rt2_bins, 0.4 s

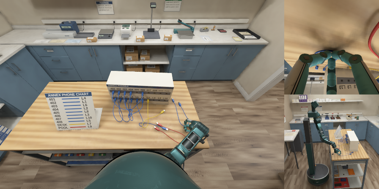R 465 -331 19, 53 22 -82, 4 96 28, 4, tips 0 -10 152, 7 4 152, -11 6 152. Base. Head 0 50. Camera 107 0 807, 64 0 -77, 0 -100 0

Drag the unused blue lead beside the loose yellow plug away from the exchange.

0 112 118 128 128 129 130 248 128 128 128 128 128 128 128 128 128 128 128 128 128 128
